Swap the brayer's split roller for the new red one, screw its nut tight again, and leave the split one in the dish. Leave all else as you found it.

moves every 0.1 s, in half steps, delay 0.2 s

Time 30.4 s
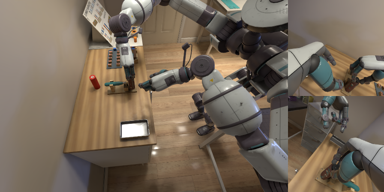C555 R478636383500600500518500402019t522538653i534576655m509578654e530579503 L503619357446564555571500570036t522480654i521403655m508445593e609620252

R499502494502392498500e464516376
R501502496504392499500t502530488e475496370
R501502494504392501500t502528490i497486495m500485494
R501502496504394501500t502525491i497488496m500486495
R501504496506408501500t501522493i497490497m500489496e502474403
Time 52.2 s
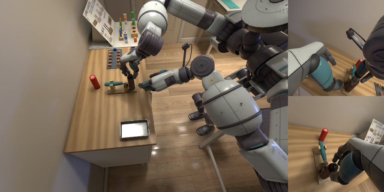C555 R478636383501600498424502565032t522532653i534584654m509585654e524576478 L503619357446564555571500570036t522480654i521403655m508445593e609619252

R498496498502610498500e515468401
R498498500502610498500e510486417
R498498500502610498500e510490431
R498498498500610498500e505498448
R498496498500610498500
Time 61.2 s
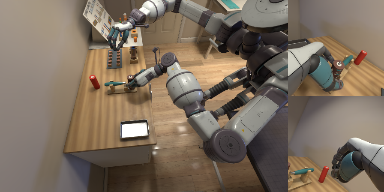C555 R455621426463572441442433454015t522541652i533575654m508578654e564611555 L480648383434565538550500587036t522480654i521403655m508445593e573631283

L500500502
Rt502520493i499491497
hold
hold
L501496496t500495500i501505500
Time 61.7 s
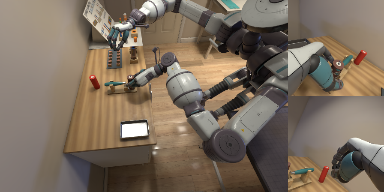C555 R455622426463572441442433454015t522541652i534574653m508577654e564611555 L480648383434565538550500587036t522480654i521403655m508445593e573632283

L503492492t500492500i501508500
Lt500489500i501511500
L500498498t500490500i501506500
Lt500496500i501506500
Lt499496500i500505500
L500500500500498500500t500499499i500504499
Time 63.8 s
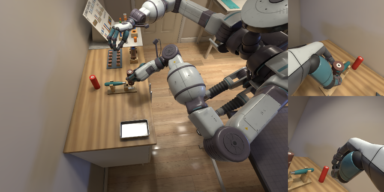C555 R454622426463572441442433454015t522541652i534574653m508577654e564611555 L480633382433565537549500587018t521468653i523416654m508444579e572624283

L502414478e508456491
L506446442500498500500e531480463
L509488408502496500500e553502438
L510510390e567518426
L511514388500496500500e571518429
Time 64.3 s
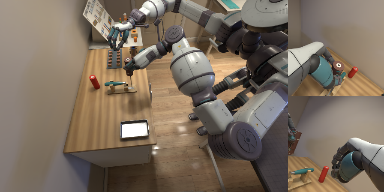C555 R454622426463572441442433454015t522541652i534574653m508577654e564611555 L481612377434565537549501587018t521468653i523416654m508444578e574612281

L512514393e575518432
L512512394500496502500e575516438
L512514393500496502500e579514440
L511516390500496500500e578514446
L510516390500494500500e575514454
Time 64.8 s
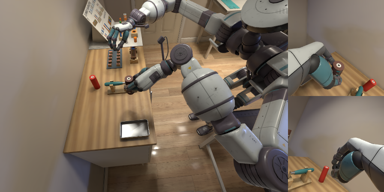C555 R454622426463572441442433454015t522541652i534574653m508577654e564612555 L483615348432565535546500589018t521468653i523416654m508444578e593617262

L512520394e574512460
L511538411500496500500e569520465
L508560428e557530473
L505578458e541534483
L503586484e523536494
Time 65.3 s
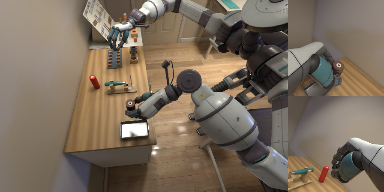C555 R455622426463572441442433454015t522541652i534574653m508577654e564611555 L486621320431565532542500591018t521468653i523416654m508444578e614621250

L500572498e513530498
L500554500e506524501
L502530502e502510500
Le500500500
hold
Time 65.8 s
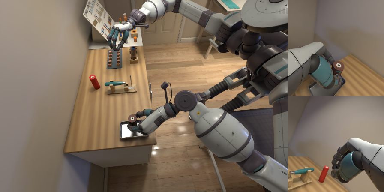C555 R454622426463572441442433454015t522541652i534574653m508577654e564612555 L486640314431564532542500591018t521468653i523416654m508444578e620630247

hold
hold
hold
L500512500
L500524500
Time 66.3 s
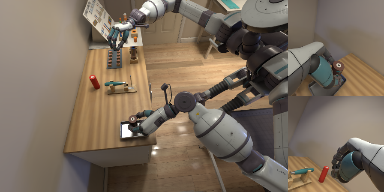C555 R455622426463572441442433454015t522541652i534574653m508577654e564612555 L486642314431564532542500591018t521468653i523416654m508444578e621630247

L500530498
L500528498
L502528500
L502522500
L500514500
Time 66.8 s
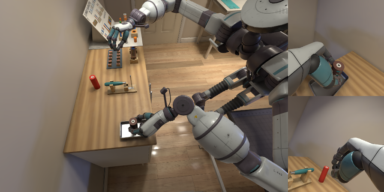C555 R454622426463572441442433454015t522541652i534574653m508577654e564612555 L486648314431564532542500591018t521468653i523416654m508444578e621633247

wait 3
Lt500495499i500505499
Lt500501500i500501500
Li500499500
hold
Lt500501500i500499500
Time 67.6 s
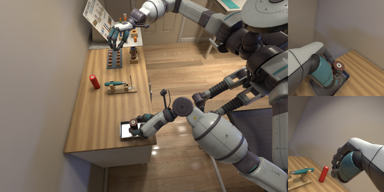C555 R455622426463572441442433454015t522541652i534574653m508577654e564612555 L486650314430564532542500591019t522470653i523415655m508444578e622634247

Li500499500
Ri497491497m500488495 Lt500505500i499495500m500500501
Lt500509500i499491500m500501506
Lt500509500i499491500m500500507
Lm500500507
Lt500503500m500500507
Li500499500m500501506
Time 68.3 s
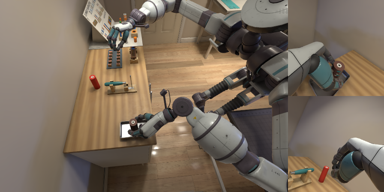C555 R455622426463572441442433454015t522541652i533575654m509577654e564612555 L486650314430564532542500591034t521479653i521405655m508445584e622634247

Lm500501505
hold
Lm500500502
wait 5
L504488499
L513470494e509482495
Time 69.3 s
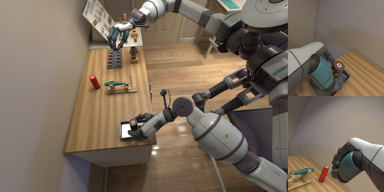C555 R455622426463572441442433454015t522541652i533575654m509577654e564612555 L486650314430564532542500591036t521481653i521404655m508446593e622634247

L524448490e518470489
L531432485e522464488
L521430497
L494438521498506498500
L464464545499510496500
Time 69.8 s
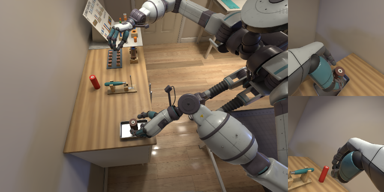C555 R455622426463572441442433454015t522541652i533575654m509577654e564612555 L491641312430564532541500591036t521481653i521404655m508446593e625629245

L439486563498510498500e426492532
L427502571498510498500e414496542
L425504574498512498500e415500544
L426506575498512498500e417502549
L426504575498512498500e420500551
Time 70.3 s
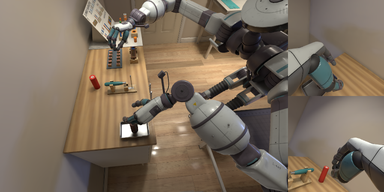C555 R454622426463572442442433454015t522541652i533575654m509577654e564611555 L481632325434566536548500588036t521481653i521403655m508446593e611626251

L426504575498512500500e424498554
L427504573498510500500e425498558
L427506573498510500500e429498559
L426506575498512498500e433496562
L426506575498512498500e434496566
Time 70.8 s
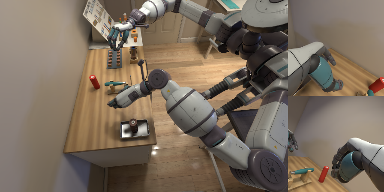C555 R455622426463572442442433454015t522541652i533575654m509577654e564611555 L461633345441569542558500582036t521481653i521403655m508446593e589625266

L425504572498512500500e435496570
L427506571498510500500e442496569
L429504569498510500500e446494570
L439504561498508500500e455496563
L454502547500506500500e467498549
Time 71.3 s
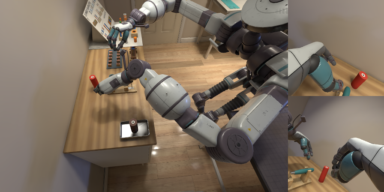C555 R454622426463572442442433454015t522541652i533575654m509577654e564611555 L442635365448571547567500575036t521481653i521403655m508446593e572623284

L473500528500504502500
L490500510500502502500
L498502498
hold
hold
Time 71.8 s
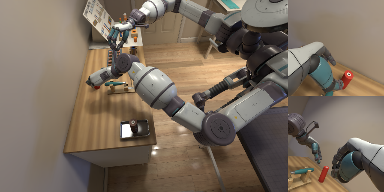C555 R454622426463572441442433454015t522541652i533575654m509577654e564611555 L432635376451572549571500571036t521481653i521403655m508446593e564622295

L490514512
L480530525
L472542534
L470544531e482514535
L473544530
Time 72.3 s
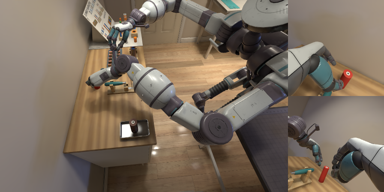C555 R455621426463572442442433454015t522541652i533575654m509577654e564611555 L430638379451572549571500570036t521481653i521403655m508446593e562624298

L476538524
L478536523
L481528519
L488516512
L495506503
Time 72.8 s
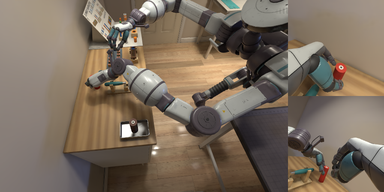C555 R455622426463572442442433454015t522541652i533575654m509577654e564611555 L422649386451572549571500571036t521481653i521403655m508446593e558629307

Rt501520493m500487494
hold
Lt500498500i500502500
L502498500t500495500i500505500
Lt500491500i501508500
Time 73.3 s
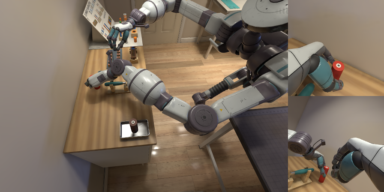C555 R455622426463572441442433454015t522541652i533575654m509577653e564611555 L421651388451572549571500571036t521481653i521403655m508446593e557630309

Lt500489500i501510500
L500498502t500494500i501507500
Lt500491498i501511498m500500498
Lt502474493i504526492m500500496
Lt504459484i507540483
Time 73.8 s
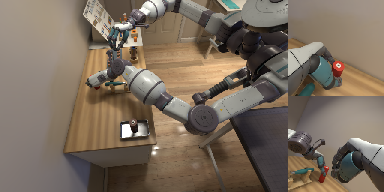C555 R455622426463572441442433454015t522541652i533575653m509577653e564611555 L421651388451572549571500571020t522470653i523414655m508446593e557630309

Lt505456482i508543481m500500496
Lt506456482i508543481m500500496
Lm500500496
Lt507459484i507541482m500500496
L500498500t507463486i507537485m500500496
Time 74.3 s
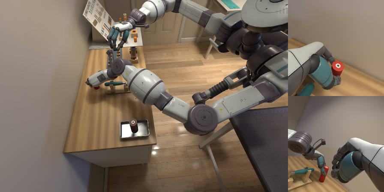C555 R455622426463572441442433454015t522541652i533575653m509577653e564611555 L421651388451572549571500571015t520466652i524417654m509446587e557630309

L502478500t506468489i506533488m500500496e498482498
L504452499t506471491i505530490m500500496e499470496
L516428499t505473492i504528491m500499497e502460488
L529414497t505475493i503526492
L537412494t504476493i504524493m500499499
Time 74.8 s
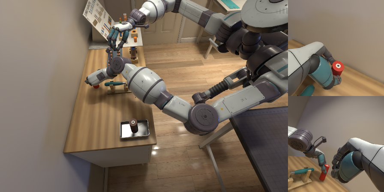C555 R454622426463572441442433454015t522541652i533575653m509577653e564611555 L421646388451572549571500571015t520467652i524417654m509445581e557627309

L543414495t504477493e510458475
L553422497i504523493e518460467
L564430495t504476493i504524492e518466465
L574448492t504473492i504527491e523476457
L581462491t504472491i504529490e528484452
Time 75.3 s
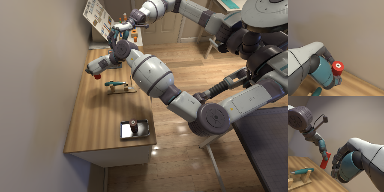C555 R454622426463572441442433454015t522541652i533575653m509577653e564611555 L432624387450572549571501571017t521467652i523417654m509444579e560616302

L585476492500502498500t504471491i505530490e533492449
L586486492e533496451
L588496493e532500453
L588500493t504472491i505528490e532500457
L586500492500502498500t504473492i504527491e534502457
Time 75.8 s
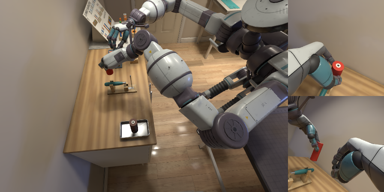C555 R455622426463572441442433454015t522541652i533575653m509577653e564611555 L454615385450572549571501571016t522467653i523417654m509444579e567613289

L582500494e531500463
L570502494
L552502495t504475493i504526492
L527504498
hold
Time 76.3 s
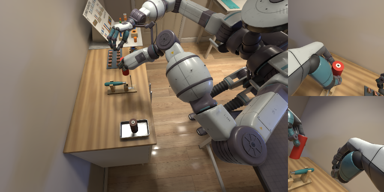C555 R455622425463572441442433454015t522541652i533575653m509577653e564611555 L476615382450571549571501571017t522467653i523417654m509444579e576613279

Lt503475493i504524493
Lt503476493i504523493
Lt503477493i504522493
L504506501t503478494i503522493
L504514501t503477494i503523493
